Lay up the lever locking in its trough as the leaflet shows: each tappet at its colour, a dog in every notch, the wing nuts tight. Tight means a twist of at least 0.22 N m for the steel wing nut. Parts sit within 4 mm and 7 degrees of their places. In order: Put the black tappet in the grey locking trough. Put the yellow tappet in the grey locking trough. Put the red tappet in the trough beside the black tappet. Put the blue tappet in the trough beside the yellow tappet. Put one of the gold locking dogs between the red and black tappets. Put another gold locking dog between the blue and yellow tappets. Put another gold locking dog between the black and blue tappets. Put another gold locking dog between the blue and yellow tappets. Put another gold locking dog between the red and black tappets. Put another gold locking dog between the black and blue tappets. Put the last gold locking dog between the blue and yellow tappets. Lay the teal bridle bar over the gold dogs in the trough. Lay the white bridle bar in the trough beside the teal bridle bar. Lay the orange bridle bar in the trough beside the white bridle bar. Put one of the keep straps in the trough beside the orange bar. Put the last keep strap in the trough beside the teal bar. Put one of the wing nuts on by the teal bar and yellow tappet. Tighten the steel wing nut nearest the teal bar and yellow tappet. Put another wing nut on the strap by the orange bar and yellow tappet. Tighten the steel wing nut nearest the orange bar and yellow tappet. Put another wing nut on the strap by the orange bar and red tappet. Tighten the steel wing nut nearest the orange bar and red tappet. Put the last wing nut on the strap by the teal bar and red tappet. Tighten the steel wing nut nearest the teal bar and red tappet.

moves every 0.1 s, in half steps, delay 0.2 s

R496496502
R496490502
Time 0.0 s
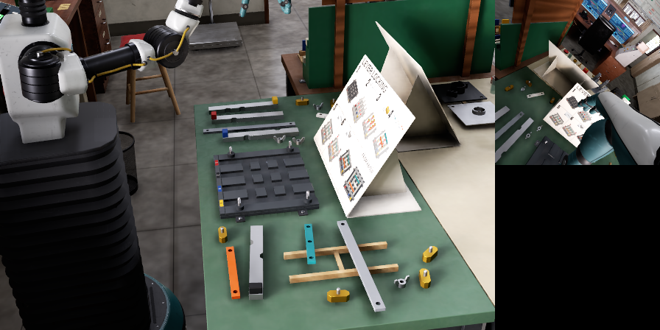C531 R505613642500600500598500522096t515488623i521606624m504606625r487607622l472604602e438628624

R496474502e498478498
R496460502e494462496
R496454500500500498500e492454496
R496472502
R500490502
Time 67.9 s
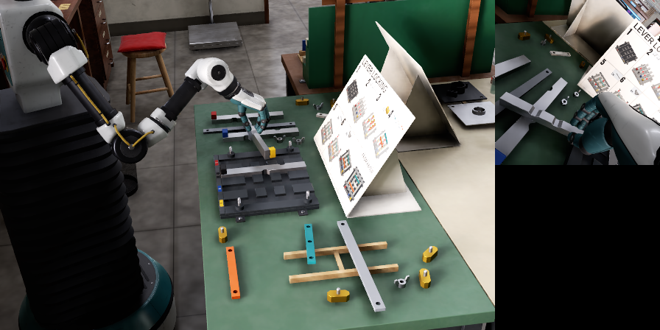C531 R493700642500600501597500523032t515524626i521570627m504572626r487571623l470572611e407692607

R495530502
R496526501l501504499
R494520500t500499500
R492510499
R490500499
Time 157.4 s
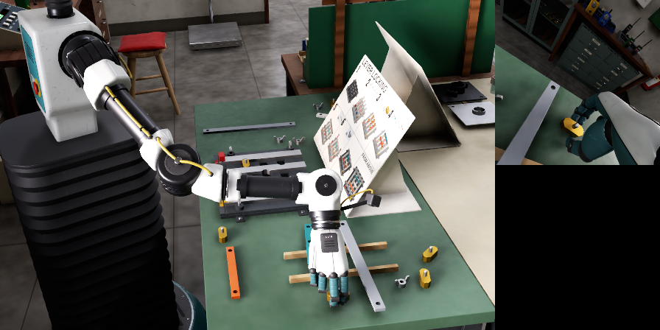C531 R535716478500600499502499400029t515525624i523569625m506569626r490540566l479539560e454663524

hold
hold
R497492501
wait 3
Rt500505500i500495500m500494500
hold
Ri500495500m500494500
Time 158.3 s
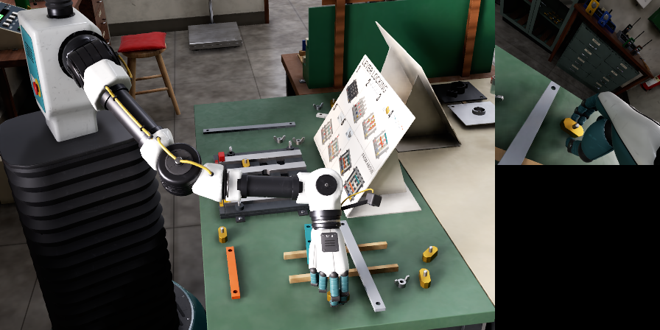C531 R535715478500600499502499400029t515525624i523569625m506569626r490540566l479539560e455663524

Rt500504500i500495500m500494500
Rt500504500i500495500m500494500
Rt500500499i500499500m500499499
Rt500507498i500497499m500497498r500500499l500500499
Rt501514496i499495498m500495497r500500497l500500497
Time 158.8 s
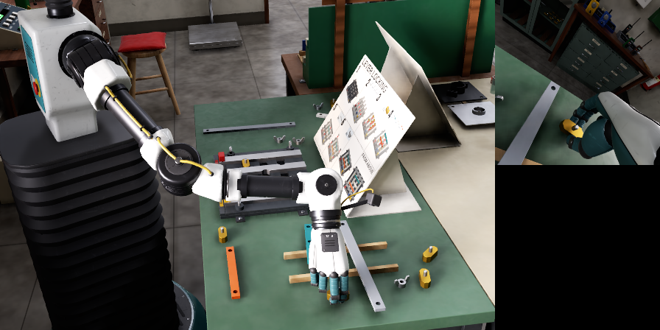C531 R535715478500600499502499400017t515530625i524562626m506561626r490540566l479539560e455663524

Rt501518494i499493497m500492496l501500497
Rt502516495r500500497
Rt502516495i499492497m499491496r500500497l501501497
hold
Rt501516495i499491498m499491497r500500497
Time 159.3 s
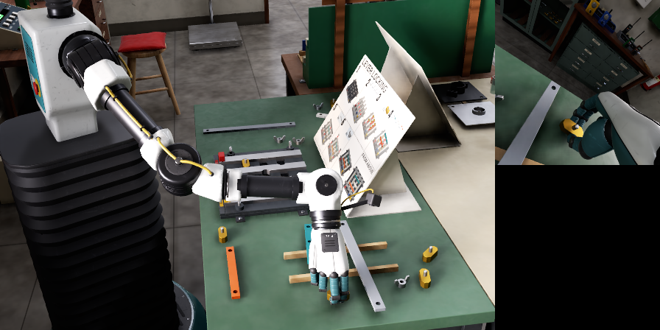C531 R535715478500600499502499400015t515532624i524562625m507561625r490540562l479539557e455663524

Rr500500497l500500498
R496492501
R496486501r500501497l500500498
R492466512
R486436533
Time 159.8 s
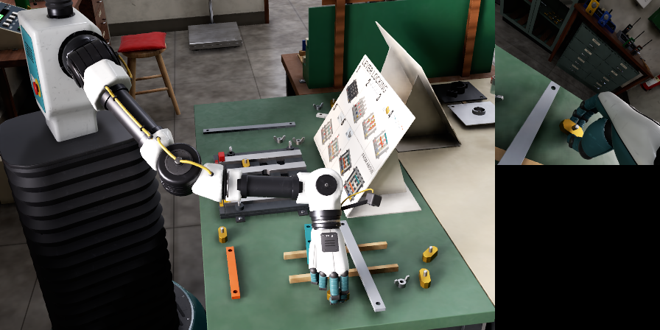C531 R535715478500600499502499400015t515531624i524562626m506561626r491540558l479540553e454663524

R477428566r499501499l500501499
R468446599
R461472624502498501500
R460488634502494501500r500502499l500501499
R459494636501486503500
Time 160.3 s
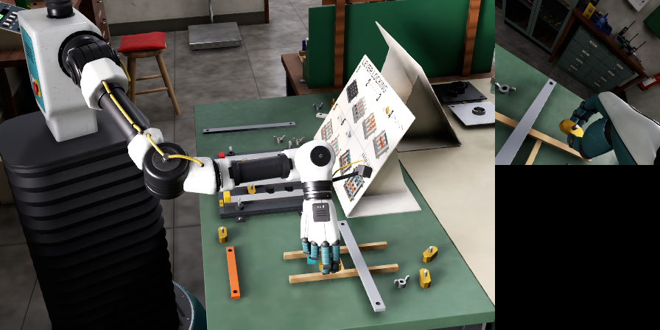C531 R530704495501600499502499400015t515531624i524562626m506561626r490542556l479541552e447658514

R457498636501474504500
R457496636501460504500
R458496634502446505500
R462498629501436504500
R466498624500432506500
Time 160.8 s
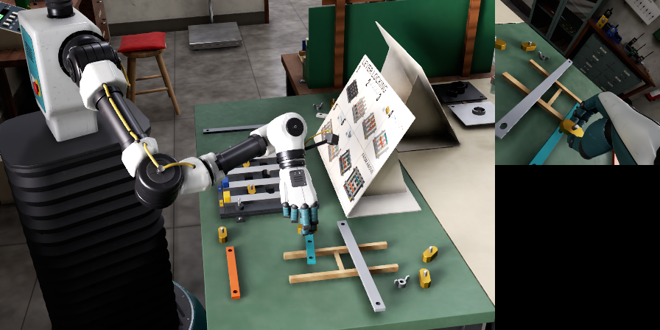C531 R522703524499600498522499402015t515531624i524562626m506561626r490543556l478542551e443665516

R466500622498430506500
R467498620499428504500
R465498619499426504500
R464496617497428503500
R464496617497428503500
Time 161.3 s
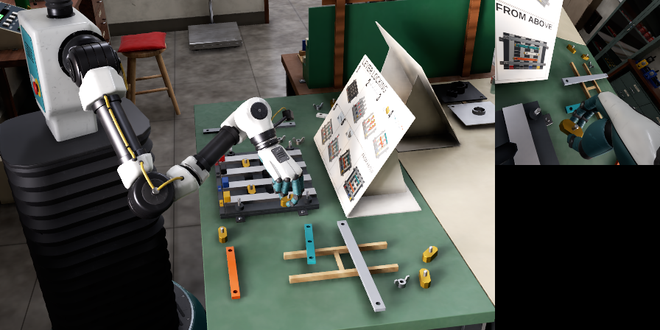C531 R513704553497600496572500430015t515531624i524562626m506561626r490543556l478542551e435683529

R466496617495428502500
R467498620496428501500
R465500619496430501500
R469506603496438501500
R478512577497452501500
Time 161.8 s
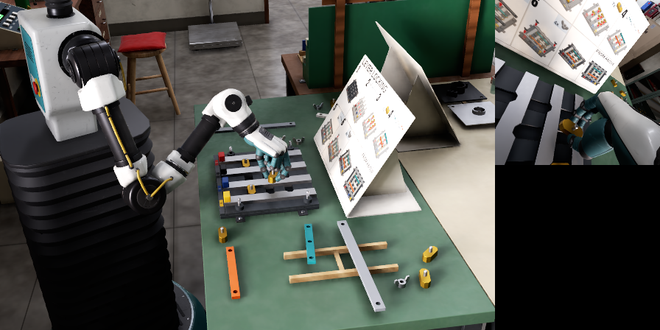C531 R504704584499600490599500488015t515531624i524562626m506561626r490543556l478542551e422701563

R487514544500472500500
R493510519500488500500
R496504505500496500500
hold
hold
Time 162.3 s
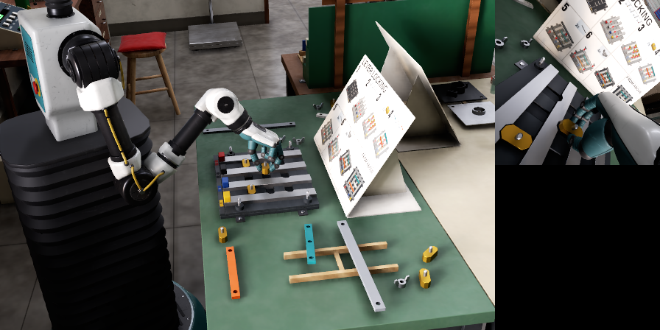C531 R502707594501599489599500511015t515531624i524562626m506561626r490543556l478542551e416702574

Rt503516495i498491497
hold
hold
hold
R499496502
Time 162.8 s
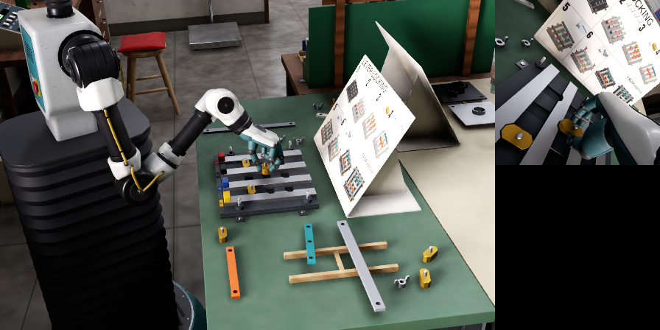C531 R502707594501599489599500512015t516531624i524562626m506561625r490543556l478542551e416702574

hold
R499498502
hold
Rt501516495m500493497
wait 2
R498496499501496496500
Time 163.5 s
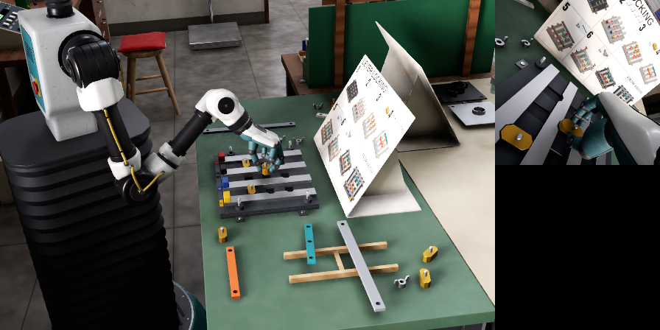C531 R502707594501599489599500512015t516531624i524562626m506561625r490543556l478542551e416702574

R499496497503492492500
R498500499
R497506501501496496500
R499508504
R499506502
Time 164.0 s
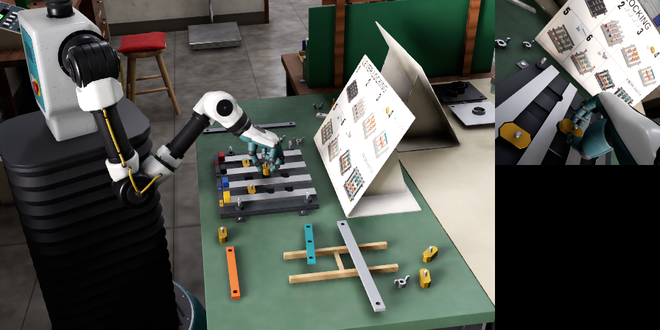C531 R502707594505599490599497515015t516531624i524562626m507561625r490543556l478542551e414703570

R499504504
R497502508
R497500508502500501500
R498500506504500501500t500516495
R497504501508500501500
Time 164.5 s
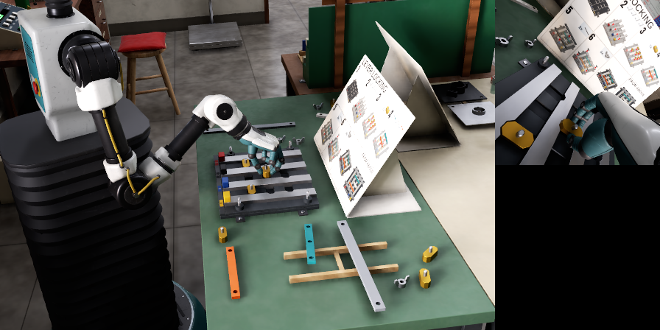C531 R502709594505599490599497516015t516531624i524562626m507561625r490543556l478542551e413703570

R498506499510500501500
R497506497510500501500
R499506497510500501500
R499506497508500501500
R499506497508500501500
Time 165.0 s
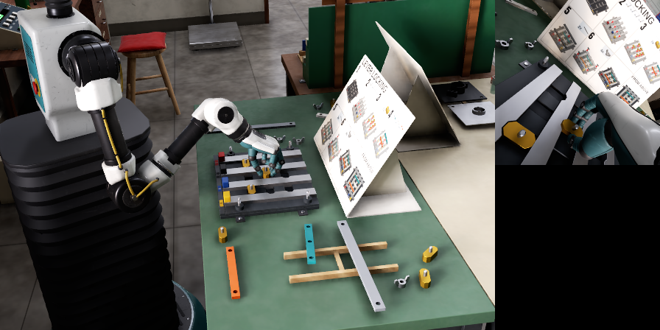C531 R502711594504600496599497515015t515531624i523562625m507561626r490543556l478542551e413702565

R498506499
hold
R497508501
hold
hold
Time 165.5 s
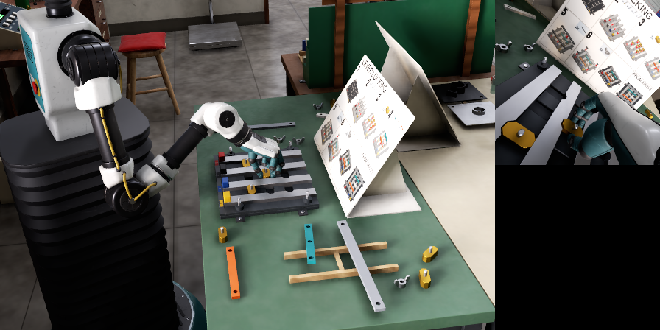C531 R502712594504600502599496515015t515532624i524562625m507561626r490543556l478542551e413701559

R499498502
hold
hold
hold
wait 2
Rt501508498i499495498m500496498
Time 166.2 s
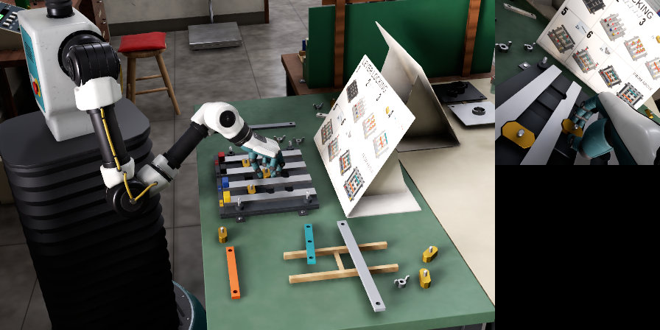C531 R502712594503600502599497515015t515532624i524562625m507561626r490543556l478542551e413701559

R497496501t499500500i500499500m500499500
R497494501t500498500i500502500m500502500
Rt500496500i500504500m500504500
R499490502t500494500i500507500m500508500r500499502l500499501
R499484502m500507499r500496504l500498505
R499478502t500497500i500503500m499504500r500499505l500499504
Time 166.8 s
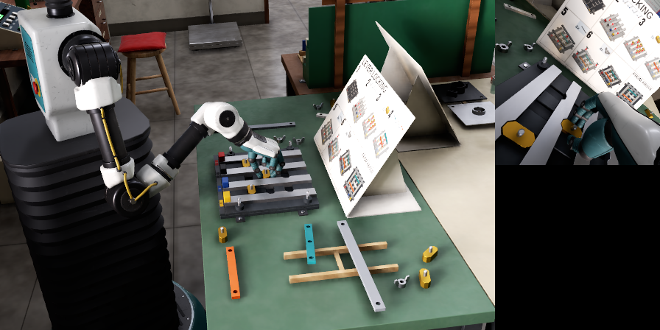C531 R502711594503600501599497515020t515529624i524564626m507564626r490543556l478542551e413701559

R504472501m499500500r500499503l501498504
R532466500499500502500r500501505l501499504
R566462498499500504500l501499504
R596458497498500506500l500501503
R602456497498500506500r500500502l500500501
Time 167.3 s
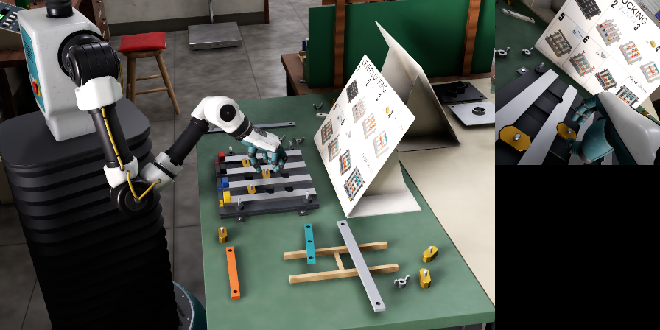C531 R504706594503600502599497515030t515525624i524569626m506569626r490541561l479539556e418701559

R572466500l500500501
Rr500499501
R499494502r500499501
hold
hold
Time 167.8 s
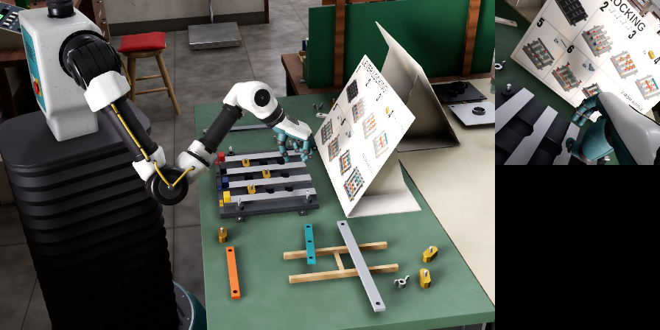C531 R522699593499600500599501515030t515525624i524569626m506569626r490541565l479539560e438694558

hold
hold
R499500502
hold
hold
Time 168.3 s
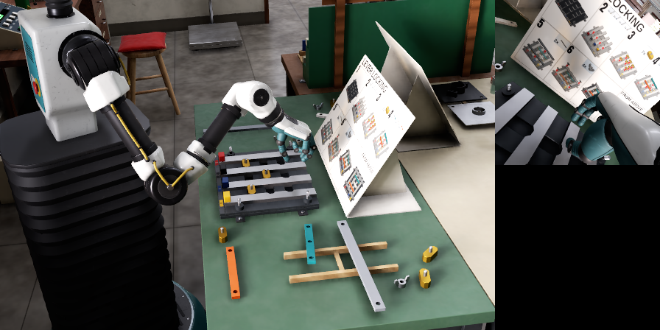C531 R522699593500600500599500515030t515525624i524569626m506569626r490540566l479539560e438694558

hold
B500500501
B502501508
B506502521
B511504536
B515505550
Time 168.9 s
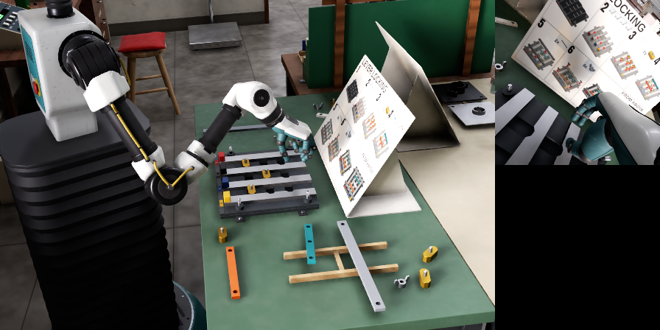C531 R522699594500600501599500516030t515525624i524569626m506569626r490540566l479539560e439694559

B518507562
B520508570
B521509575
B522509578
B521509575
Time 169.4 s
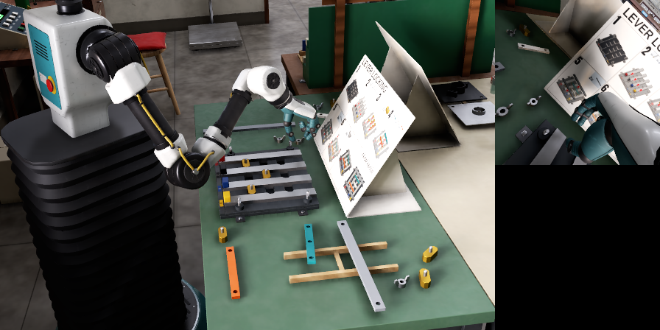C531 R528699627500600500594500534030t515525624i524569626m506569626r490540566l479539560e452694578

B520508569
B518507561
B515505551
B510504537
B506502521
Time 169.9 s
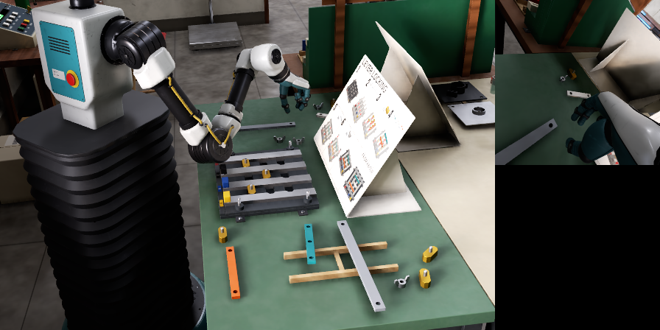C531 R525699675500600500583500556030t515525624i524569626m506569626r490540566l479539560e464694607

hold
hold
hold
hold
hold
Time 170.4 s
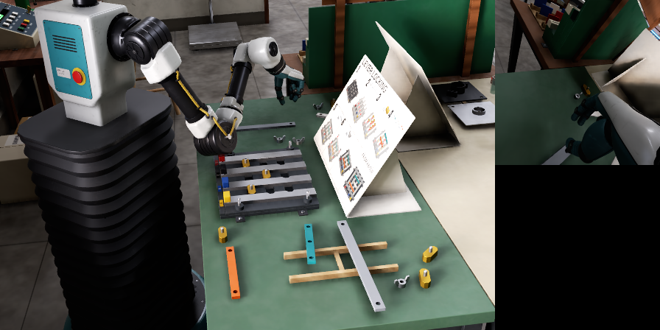C531 R522699687500600500578500562030t515525624i524569626m506569626r490540566l479539560e466694615

hold
hold
hold
R522500516500510500500
R546504534500522500500
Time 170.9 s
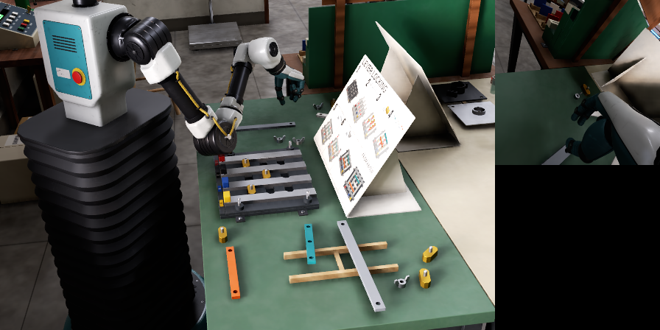C531 R522699687500600500578500562030t515525624i524569626m506569626r490540566l479539560e466694616

R576508556500536500500
R591510567500544500500
R599510570500546497500
R599508567500546497500
R591506561500544497500
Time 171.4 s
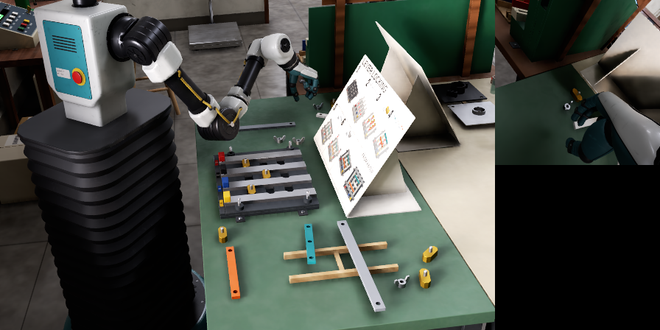C531 R537702698498600500591501542030t515525624i524569626m506569626r490540566l479539560e468691631

R583504555500540497500
R572504549500534497500
R558502539500528497500
R542500530500522497500
R523498517500514497500
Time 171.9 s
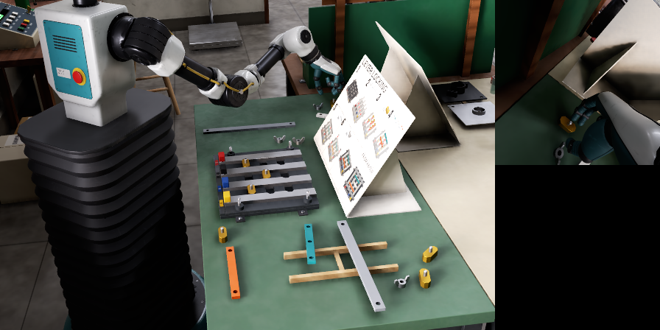C531 R558704712499600500599501510030t515525624i524569626m506569626r490540566l479539560e475675654

R509496508
hold
hold
hold
hold
hold
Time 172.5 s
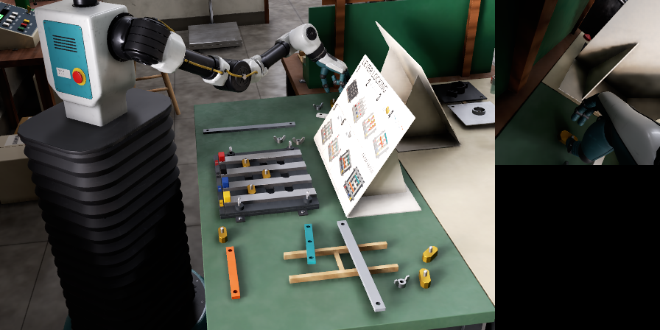C531 R563705715500600500600500502030t515525624i524569626m506569626r490540566l479539560e478666661

hold
R497494497
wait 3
R496506495
R496518493
R495534488500502500500
R497540487
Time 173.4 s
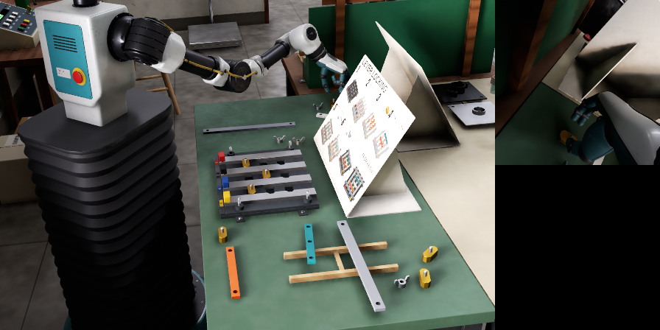C531 R563705715500600500600500502030t515525624i524569626m506569626r490540566l479539560e478666661

R495538488500502500500
R495524491
R496512495
R496504498
hold
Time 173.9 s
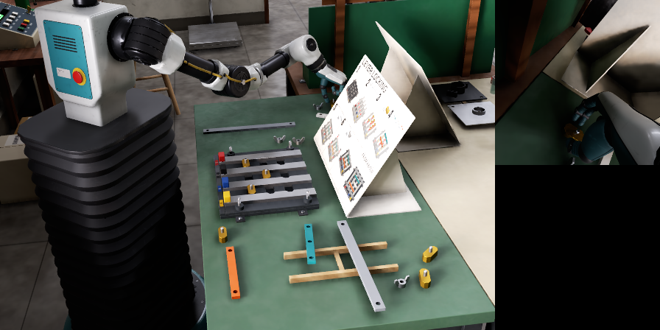C531 R563714712500600500600500501030t515525624i524569626m506569626r490540566l479539560e477669659

hold
hold
Rt500504501i500494500m500494500
hold
Rt500505500i500494500m500494500
Rt500506500i500494500m500494500
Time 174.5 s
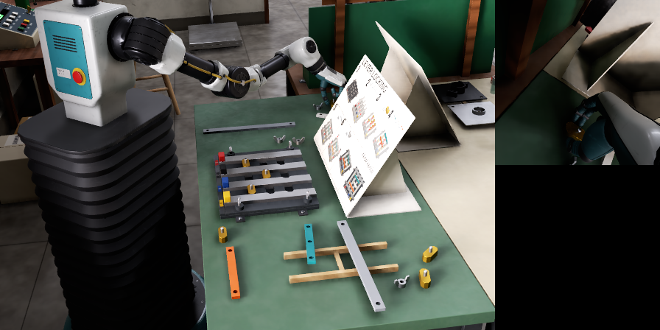C531 R562715712500600500600500501026t515526625i524566626m506566626r490540566l479539560e476670659

Rt500506500i500494500m500494500
Rt500500499i500496500m500499500
Rt501507498i499497499m500497498l500500499
Rt501514495i499495497m500494496r500500497l501500497
Rt502520494i499493497m500491496
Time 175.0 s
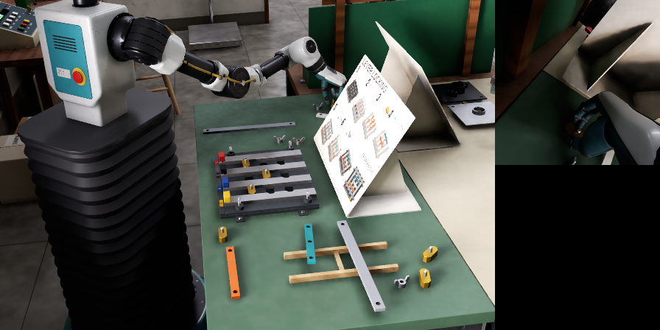C531 R563715712500600500600500501017t515528625i524560626m506561626r490540566l479539560e476670659

Rm500492496r500500497
Ri499492497r500500497l501501497
Ri498491497
Rr500500497
Rr500500497l500500498
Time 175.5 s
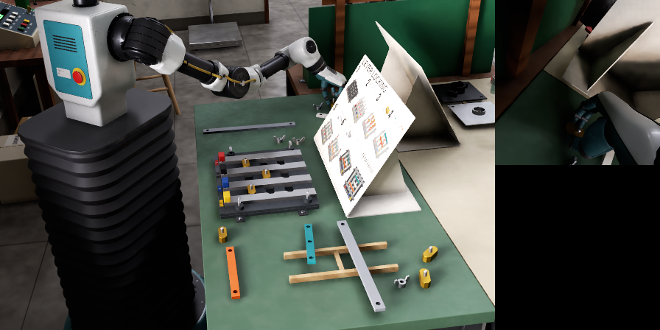C531 R562715712500600500600500501015t515531624i524561625m507561625r490540562l479539556e476670659

R497492497
R497486497r500501497l500500498
R486472499502498499500
R466452501503492500500
R436448500506482500500r499501499l500501499
R411460501508474501500
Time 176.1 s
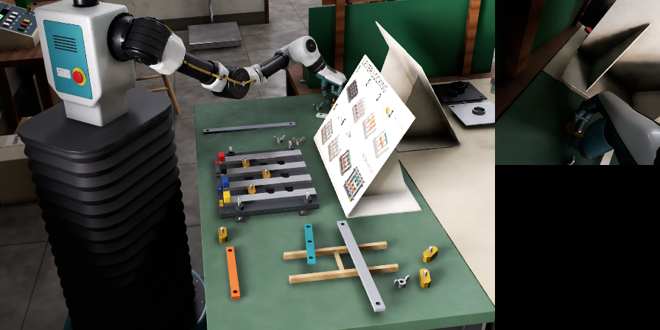C531 R562713712500600501600500501015t515531624i524561625m507561625r491541558l479540552e476670658

R394470503508470501500
R389466504508470503500r500501499l500501499
R392458504508468503500
R391454506508468503500
R413460504507474502500
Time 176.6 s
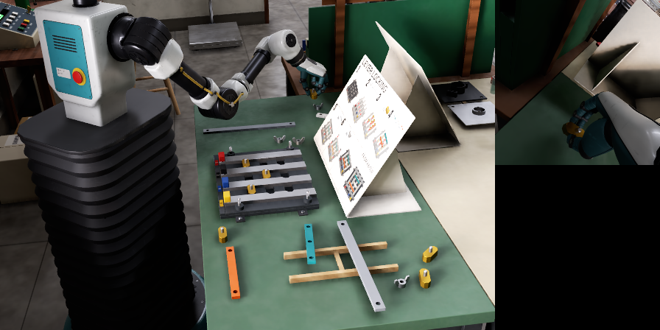C531 R542704713499600507598499520015t515531624i524561625m507561625r490542557l479541551e466684650

R450476501
hold
R497496500500500503500
hold
R497494500
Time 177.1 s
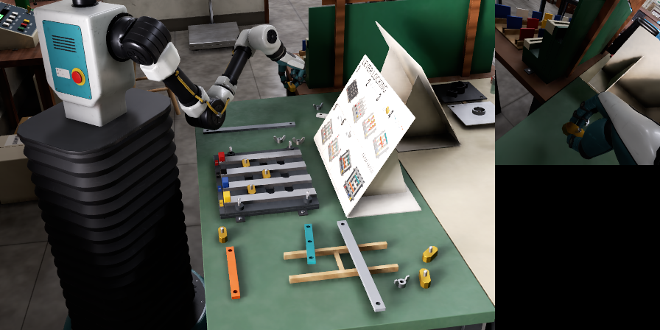C531 R526698714497599511593499536015t515531624i524561625m507561625r490542556l478542551e458689648

hold
B496499499
B488496496
B479493492
B470491489
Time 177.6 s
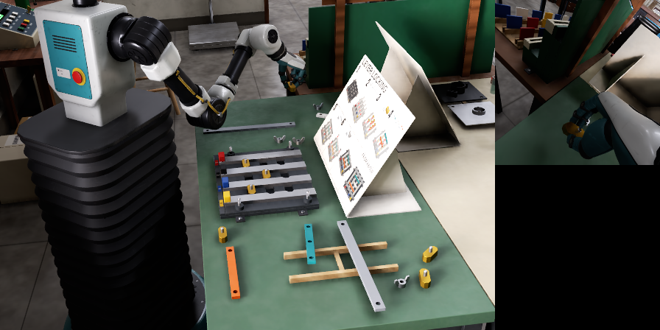C531 R526698713496599511593500536015t515531624i524561625m507561625r490542556l478542551e458689646

B462489486
B454487483
B448485481
B442483479
B438482477
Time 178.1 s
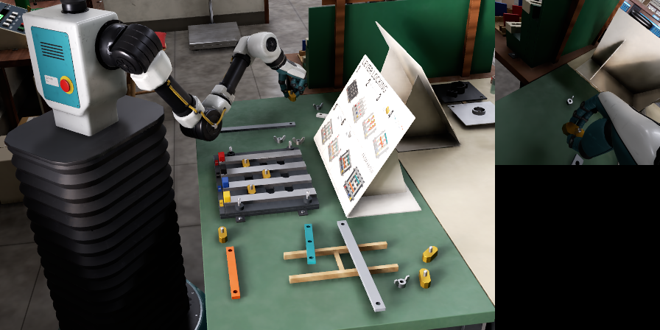C531 R525697691496599511595500532015t515531624i524561625m507561625r490542556l478542551e455689628

B435481475
B433481475
B432481475
B433481476
B435481476
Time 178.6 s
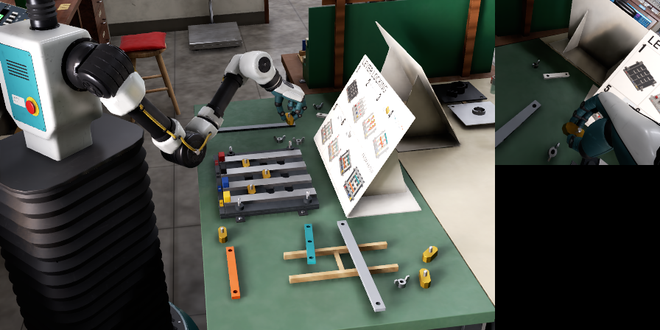C531 R520697648497599511597500524015t515531624i524561625m507561625r490542556l478542551e445689591

B439482477
B442484478
B448485481
B454487483
B462489486
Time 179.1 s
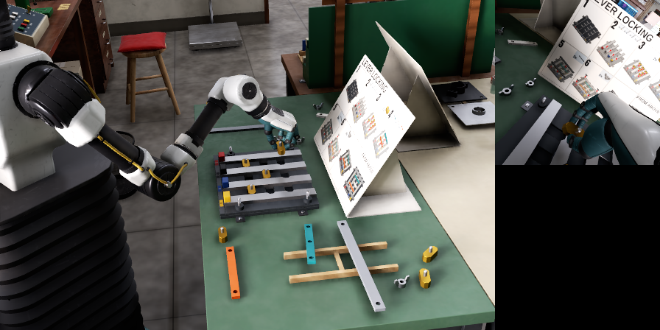C531 R512697604498599512599500516015t515531624i524561625m507561625r490542556l478542551e432689554

B470491489
B478493492
B488496495
hold
hold
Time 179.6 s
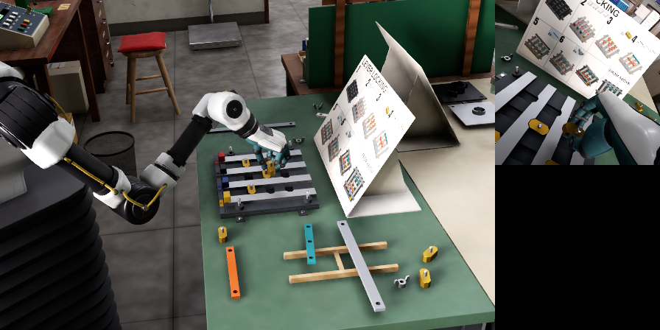C531 R505697578499599512599500511015t515531624i524561625m507561625r490542556l478542551e422689532

hold
hold
hold
hold
hold
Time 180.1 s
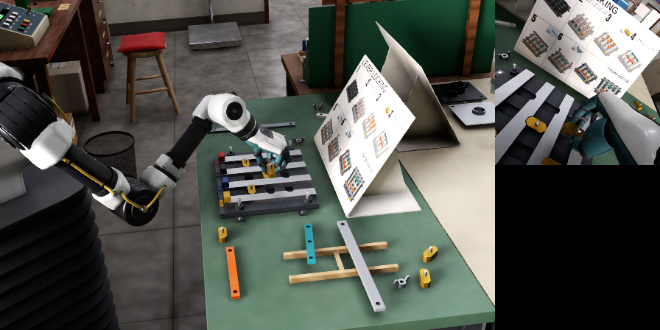C531 R505698579498599512599500511015t515531624i524561625m507561625r490542556l478542551e423689532

hold
R496516499
R493534496
R491542492
R493534493
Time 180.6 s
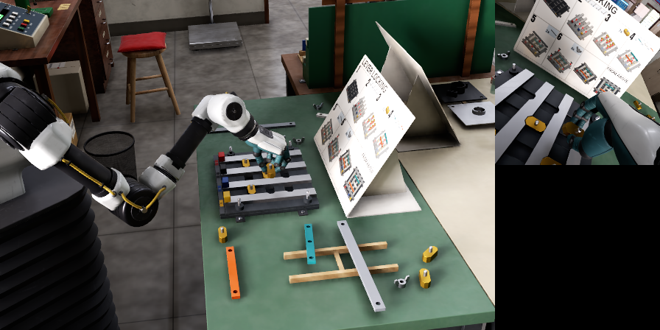C531 R505698578499599512599500511015t515531624i524561625m507561625r490542556l478542551e422689532

R495520497
R496510499i499492497m499492497r500501500
hold
hold
hold
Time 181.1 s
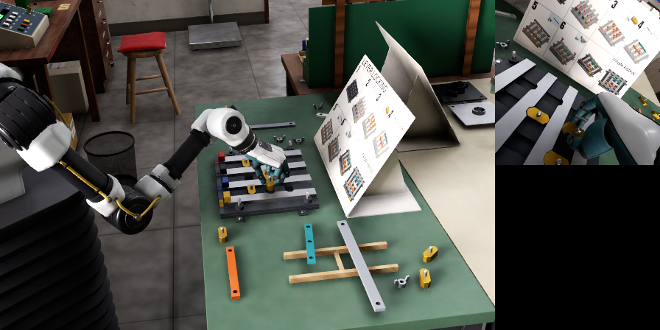C531 R504706577499599512599500511015t515531624i524561625m507561625r490542556l478542551e419692529

R498496499498500499500
R498500499497502498500
R497504501
R497506501498502496500
R497506501
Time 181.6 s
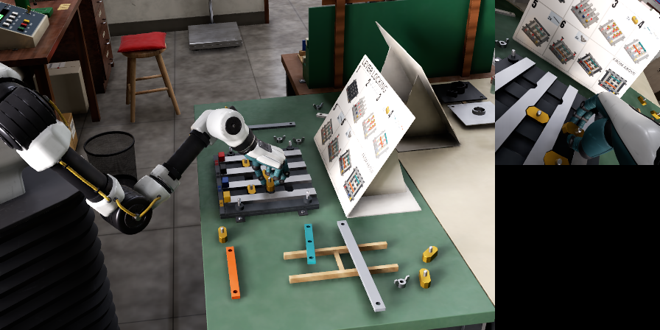C531 R504707577499599510599500510015t515531624i524561625m506561625r490543556l478542551e419692529

R498502496
R499500494
R499500494497500501500
R497502498
R497502501493500500500
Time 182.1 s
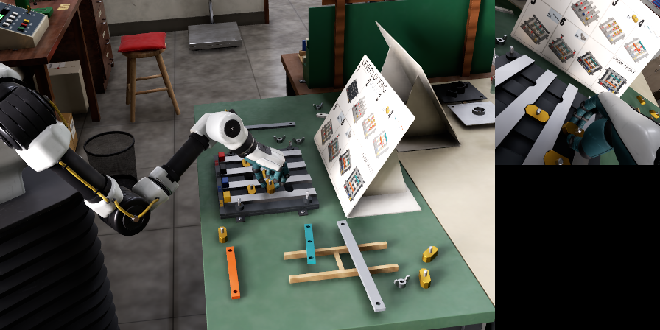C531 R504709576501600510600498510015t515531624i524561625m506561625r490543556l478542551e418693529

R498504503489500498500
R497504505489500498500
R497506505489500498500
R497504505491500499500
R498504503491500499500
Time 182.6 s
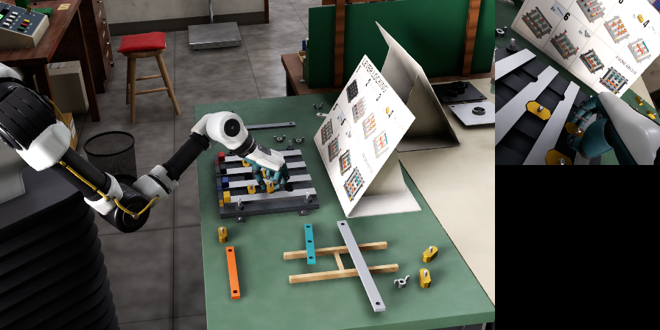C531 R504711577501600503599499510015t515531624i524561625m506561625r490543556l478542551e417692531

R498502503
R497504501
hold
hold
Rt501509498i499496499m500496499
